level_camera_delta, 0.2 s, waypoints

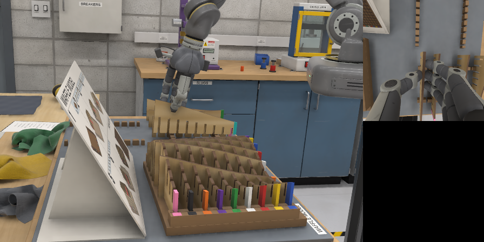R -8 294 1257, -24 97 4, -15 -8 99, 0, tips 0 -13 175, 30 9 178, 0 10 178, -30 10 178. Base. Camera 428, 1 27 96, 100 -5 0

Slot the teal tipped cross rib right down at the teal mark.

R501490485t500528484i500486494m500486494r500486494 B500500500
